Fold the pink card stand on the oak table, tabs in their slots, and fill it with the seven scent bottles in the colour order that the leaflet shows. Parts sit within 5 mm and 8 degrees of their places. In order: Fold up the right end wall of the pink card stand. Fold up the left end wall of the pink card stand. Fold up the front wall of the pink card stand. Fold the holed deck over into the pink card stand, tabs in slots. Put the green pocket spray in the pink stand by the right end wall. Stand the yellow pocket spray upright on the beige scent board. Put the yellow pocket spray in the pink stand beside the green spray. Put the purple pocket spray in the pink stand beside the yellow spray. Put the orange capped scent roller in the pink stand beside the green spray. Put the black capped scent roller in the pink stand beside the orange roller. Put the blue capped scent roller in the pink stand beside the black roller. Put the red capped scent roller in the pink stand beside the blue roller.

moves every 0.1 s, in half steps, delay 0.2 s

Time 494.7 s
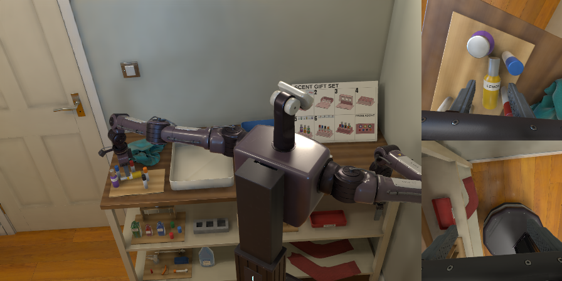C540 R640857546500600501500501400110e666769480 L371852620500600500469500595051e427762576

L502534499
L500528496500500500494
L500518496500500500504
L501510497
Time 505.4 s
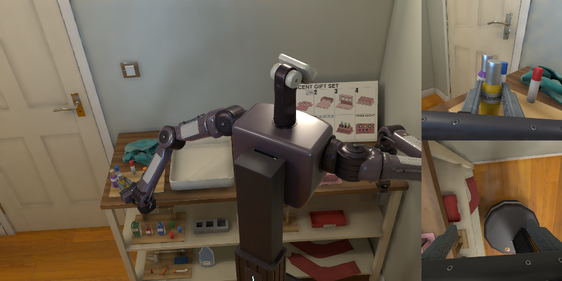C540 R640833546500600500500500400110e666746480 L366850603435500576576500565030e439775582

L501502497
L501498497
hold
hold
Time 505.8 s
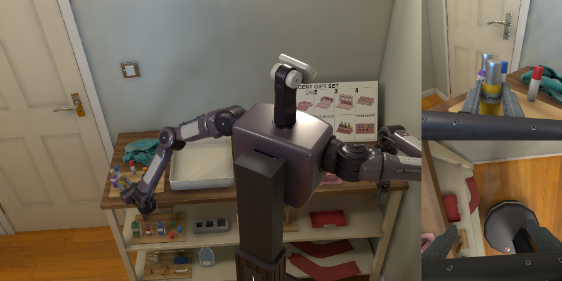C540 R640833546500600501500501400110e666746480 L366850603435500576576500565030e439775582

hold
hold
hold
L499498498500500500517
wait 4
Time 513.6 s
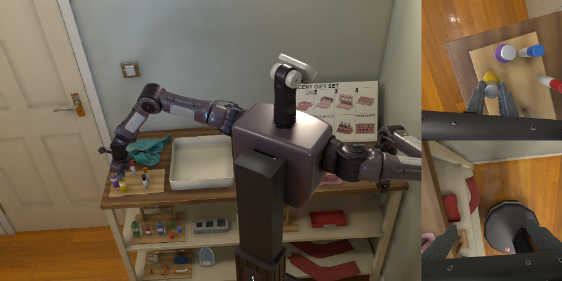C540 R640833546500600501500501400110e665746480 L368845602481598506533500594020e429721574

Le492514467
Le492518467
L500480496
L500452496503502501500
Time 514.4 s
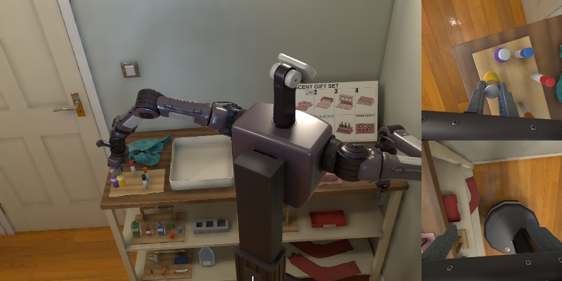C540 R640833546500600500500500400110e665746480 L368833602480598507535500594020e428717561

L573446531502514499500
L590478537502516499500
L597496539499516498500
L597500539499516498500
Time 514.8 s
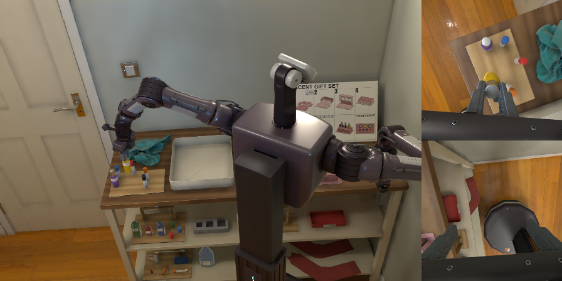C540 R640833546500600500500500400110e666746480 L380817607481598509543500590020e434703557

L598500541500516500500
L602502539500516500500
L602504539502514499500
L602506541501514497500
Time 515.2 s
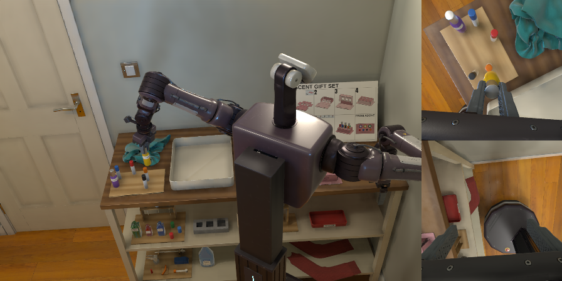C540 R640833546500600500500500400110e666746480 L402818617482598511554501584020e436699557

L602506541500516496500e494512524
L603506543500516496500e493518528
L602506541500516496500
L605506536502516493500
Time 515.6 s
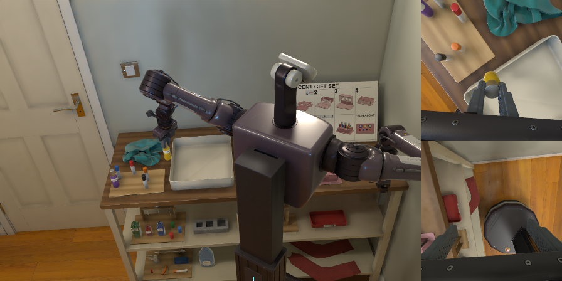C540 R640833546500600501500501400110e665745480 L425819626485598513563499578020e436699561

L605506532501516491500
L608506528500516489500
L610504526502516489500
L610500521502516489500
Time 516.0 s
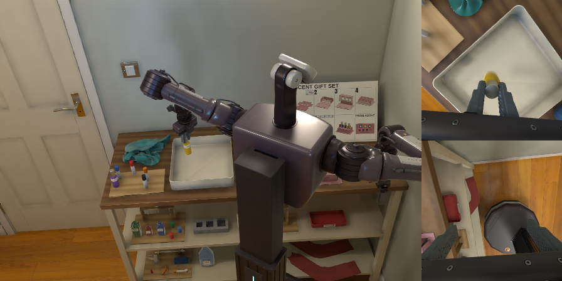C540 R640833546500600500500500400110e665746480 L448821635492599515572496569020e435703569

L611500517502516489500
L610504511503516490500
L610504504503518490500e498546546
L607504497504518492500e499550545
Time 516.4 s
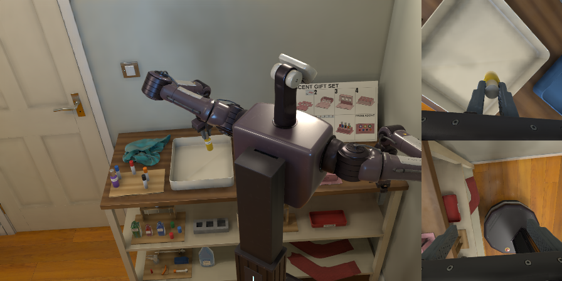C540 R640833546500600500500500400110e665746479 L472822640502599517579488560020e434709578

L607502489504516494500
L609502483504516494500
L609502479503516497500
L607502473504516499500
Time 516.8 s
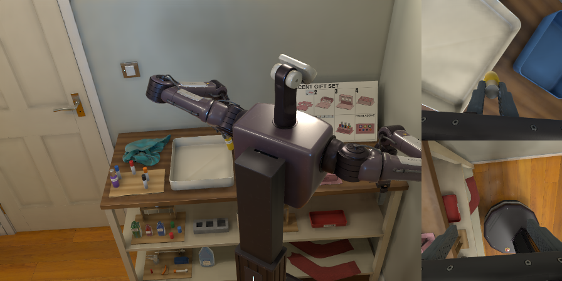C540 R640833546500600500500500400110e665746479 L496823639509598518586483549020e434720588

L604504470503516501500
L602506465503516503500
L586504466504512505500e567596567
L563500475501508504500e562562552
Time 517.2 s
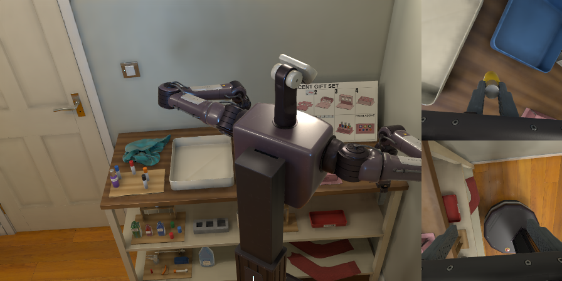C540 R640833546500600501500501400110e665746479 L520824634512597519591481537020e440737602

L550500480501508504500e557526545
L546502479501508504500e556502543
L551500477501508504500e567486548
L562504473501510504500e584478554
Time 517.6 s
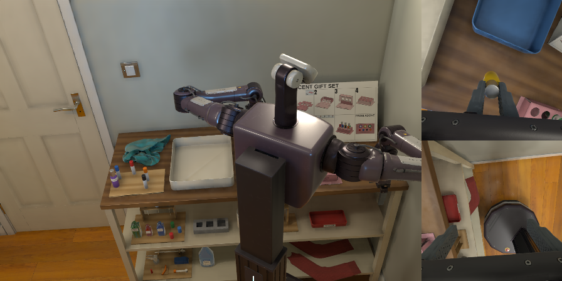C540 R640833546500600501500501400110e665746479 L534825628510597520594484530020e453752614

L570502470502510506500e601474555
L577500467501512508500e620470550
L591502462502514510500e642462544
L599502462502514510500e653456529
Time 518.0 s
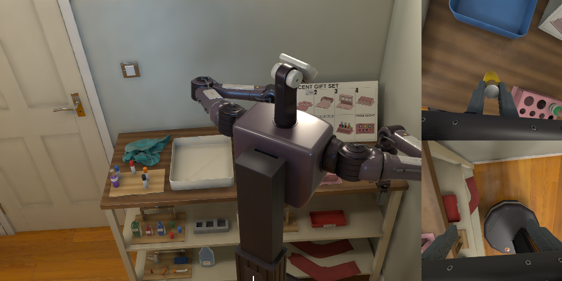C540 R640833546500600501500501400110e665746479 L549825623508598520596487523020e471747626

Re501496504 L604500464502516510500e655448509
L603502468501514508500e645442489
L602504475500514506500e635444474
L598508483500512504500e622452461
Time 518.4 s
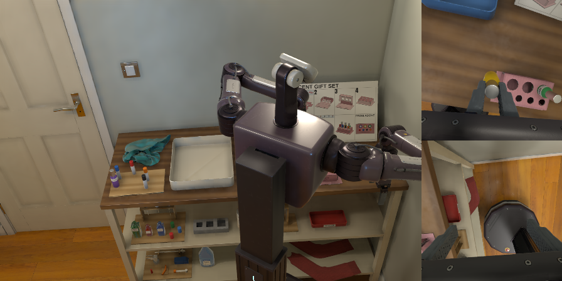C540 R640833546500600501500501400110e666745479 L571826615502598521599496512020e504737632

L593514491501512504500e608464456
L573522497501510502500e580494462
L553524500500506500500
L527520499
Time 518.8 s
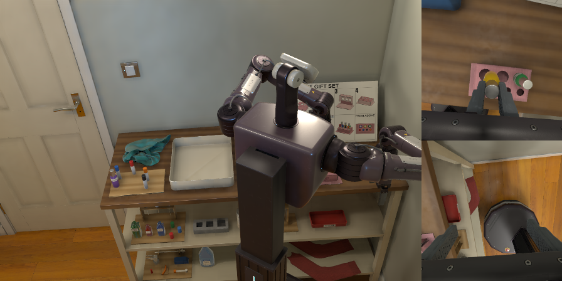C540 R640833545500600501500501400110e666745479 L593829613499598521600500503020e531727624

L508506499
hold
hold
hold
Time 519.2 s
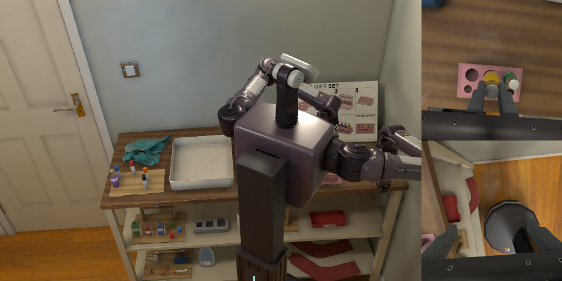C540 R640833545500600501500501400110e666745479 L599833613499598521600500501020e538729621

L497500499
L496500500
L494500502
L494500502
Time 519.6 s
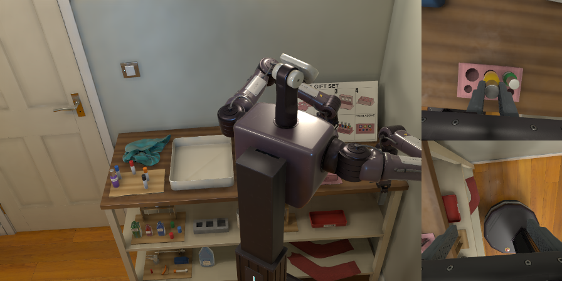C540 R640833545500600501500501400110e666745479 L599833612500598521600500501020e538729621

hold
L496498500
hold
L497500499
L497504499
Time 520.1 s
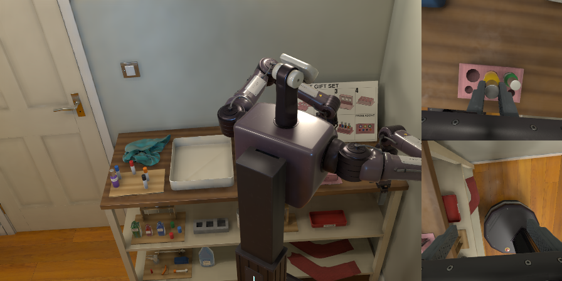C540 R640833545500600501500501400110e666745479 L598833613500598521600500501020e538729621

L497508497
L497510497
L497512499
L498514501
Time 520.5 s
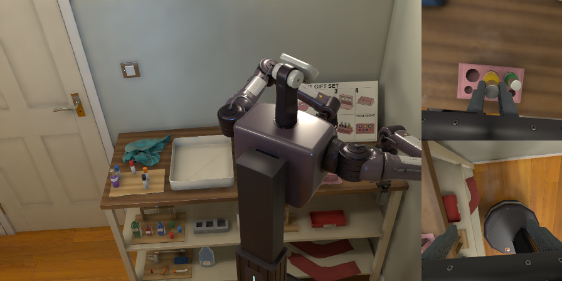C540 R640833545500600501500501400110e666745479 L598835612499598521600500501020e538730621

L496514501
L496508500
hold
hold
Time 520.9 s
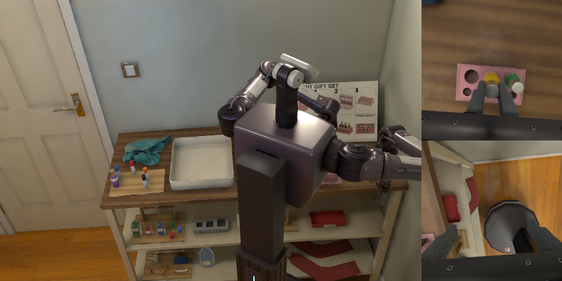C540 R640833545500600501500501400110e666745479 L598838613499598521600500501020e539732621

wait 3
L498496501
hold
hold
L495514498
L495528498
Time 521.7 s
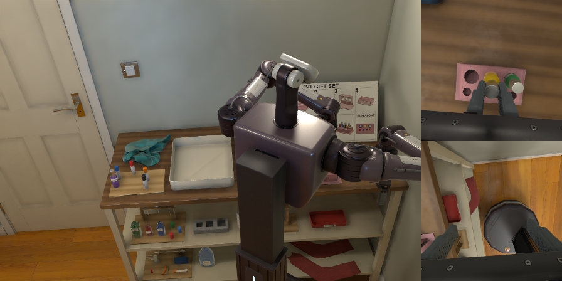C540 R640833545500600501500501400110e666745479 L598838613500598521600500501020e539732621

L497534499
L499530498
L499522498
L497512499500500500514
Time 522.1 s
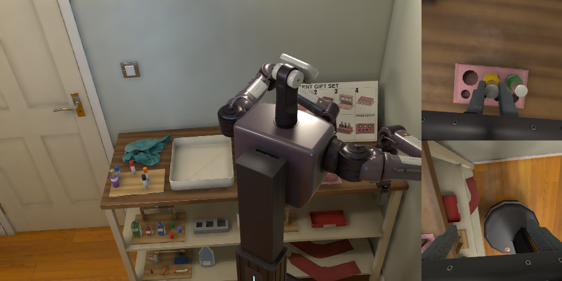C540 R640833545500600501500501400110e666745479 L598842613499598521600500502020e540735620

L496504500500500500505
hold
hold
hold
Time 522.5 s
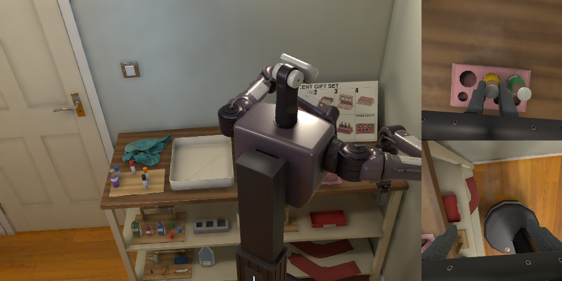C540 R640833545500600501500501400110e666745479 L598846612499598521600500501020e541737620

hold
L497498499
hold
hold
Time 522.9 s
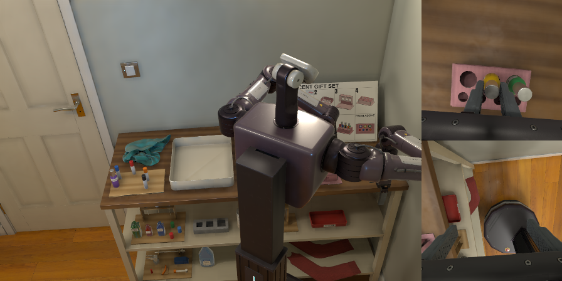C540 R640833545500600501500501400110e666745479 L598846612499598521600500501025e541738620

hold
L497472499499500498503
L493446498499498498507
L470432505500494500500e473454512
L446432509500494500500
L420454519500492500500
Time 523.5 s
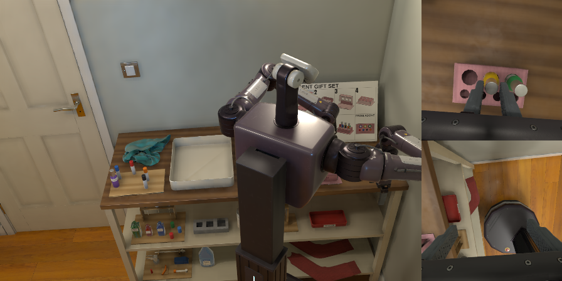C540 R640833545500600501500501400110e666745479 L598840612500598521600500502031e539734621

L401482526499492498500
L393496529500492496500
L391498527500490496505e391490523
L391496527500490494500e381492514
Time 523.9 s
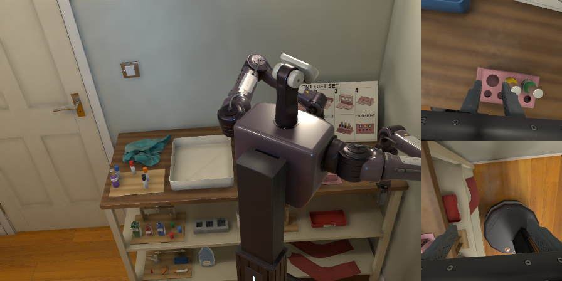C540 R640833545500600501500501400110e666745479 L582831616500598521600499508032e523726627

L393496529499492492503e370498505
L394498526499492492500e357518495
L396498525498492490500e349534477
L396498523498492490500e343544455
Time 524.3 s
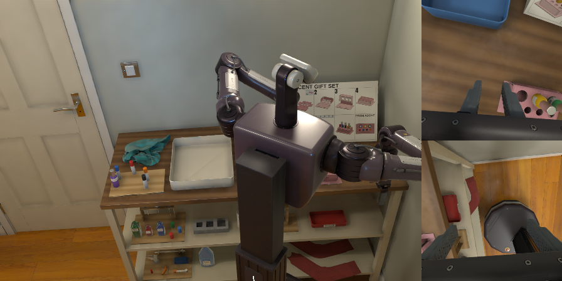C540 R640833545500600501500501400110e666745479 L558830623504598521599493515032e496725630

L395496522499492492500e343548432
L394496520499490492500
L398498518499490492500
L398498518500490494500
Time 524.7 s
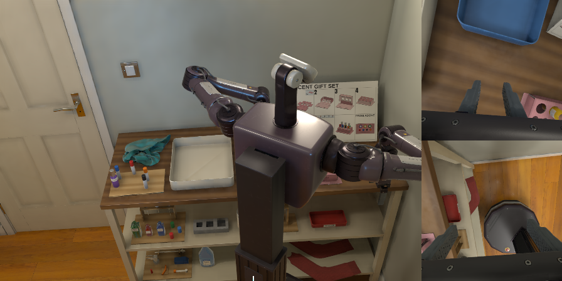C540 R640833546500600501500501400110e666745479 L536830628510597520597486520035e460734620

L396496519500492494505
L394496520499492496500
L394496518497490499500
L392496514498490501500
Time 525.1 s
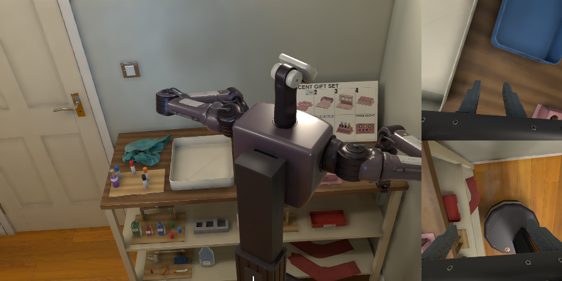C540 R640833546500600501500501400110e666745479 L513829633514597520594481527035e435744595

L390496508499492503500
L390496502500492504500
L392494497498492507500e489482440
Re500504500 L394492494498492507500
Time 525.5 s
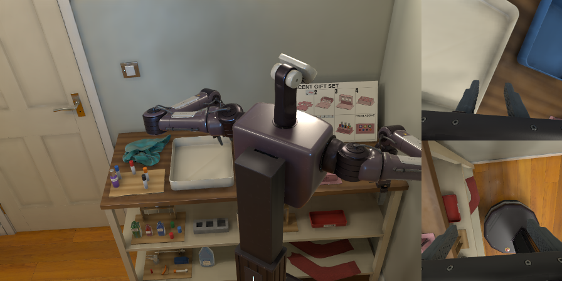C540 R640833546500600501500501400110e666745480 L489828636513597520592481534040e427748573

L394494494499490509500e493482451
L391494489500490511503e496462459
L390490485500492511500
L392490484500492511500
